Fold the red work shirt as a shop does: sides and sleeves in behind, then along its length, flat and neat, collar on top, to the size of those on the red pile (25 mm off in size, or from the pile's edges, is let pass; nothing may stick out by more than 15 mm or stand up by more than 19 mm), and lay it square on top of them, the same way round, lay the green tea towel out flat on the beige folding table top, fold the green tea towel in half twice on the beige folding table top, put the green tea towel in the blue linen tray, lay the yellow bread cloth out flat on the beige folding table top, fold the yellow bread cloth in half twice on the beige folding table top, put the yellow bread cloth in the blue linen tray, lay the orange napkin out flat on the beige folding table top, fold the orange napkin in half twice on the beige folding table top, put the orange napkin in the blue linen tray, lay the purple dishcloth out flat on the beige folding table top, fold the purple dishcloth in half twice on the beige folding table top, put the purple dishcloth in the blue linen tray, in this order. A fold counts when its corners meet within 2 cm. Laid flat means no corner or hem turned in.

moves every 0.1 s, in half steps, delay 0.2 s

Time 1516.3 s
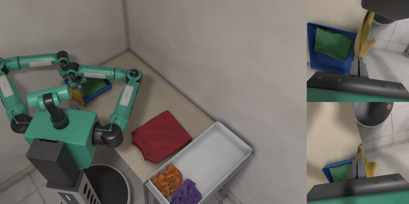C552 R376826527501600500418501443003e467783519 L354826553500600501426501432003e267761520

hold
hold
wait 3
R498498500 L498498500
R492498503 L492498503
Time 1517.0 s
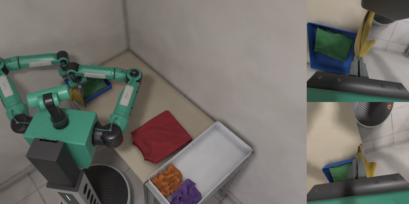C552 R376826527501600500418501443003e467783519 L354826553500600501426501432003e267761520

R485500510 L483498508
R478500515 L476500513
R472500520 L468500520
R466500521 L467500523
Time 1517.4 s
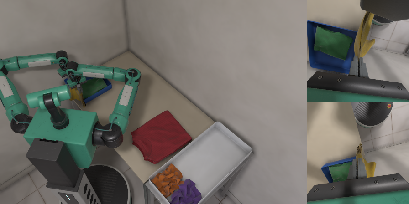C552 R373826529501600500418501443003e465783520 L351826555500600501426501432003e266762519

R465500523 L465500523500498500500
R465500523 L463500523
R465502523 L463500523
R465504523 L465502523
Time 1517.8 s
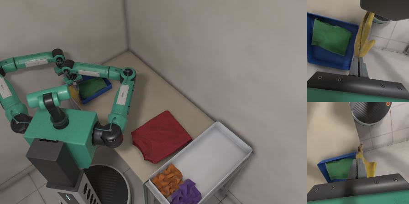C552 R365827534501600500418501443003e456783521 L343827560501600500427501432003e260764517

R467508523 L467506523
R470510520 L467510523e491506493
R472516520 L468516520
R474522518 L472518518
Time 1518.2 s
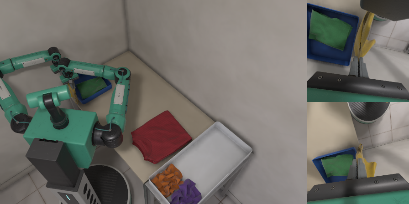C552 R358828539501600500418501443003e450783522 L336828565501600500427501432003e258766515

R478526517 L478524517
R486528516 L486528518
R496526519 L497528521
R507526519 L507526521
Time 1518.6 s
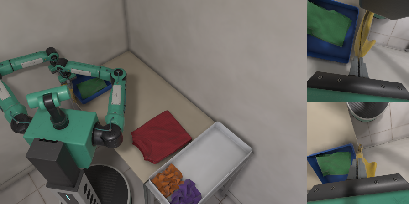C552 R353833543501600500418501443003e443785522 L330833569501600500427501432003e256768514

R517524522 L515522520
R525522523 L523520523
R529518522 L530518524
R534518524 L534518524
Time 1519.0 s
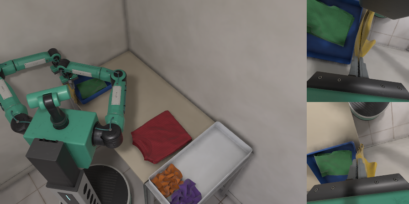C552 R354839548501600500418501443003e443789523 L332839574501600500427501432003e258771517

R534518524 L534516524
R534518524 L534516524
R534516524 L532516524
R534518524 L532518524
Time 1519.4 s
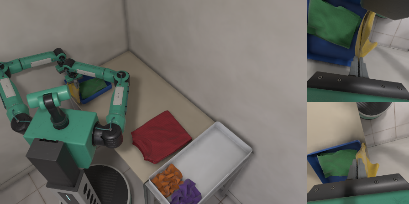C552 R361843554501600500418500443003e448791523 L338843580500600500427500432003e265772522

R533518522 L534518524
R533520522 L534518524
R533520522 L531518522
R534522524 L531520522
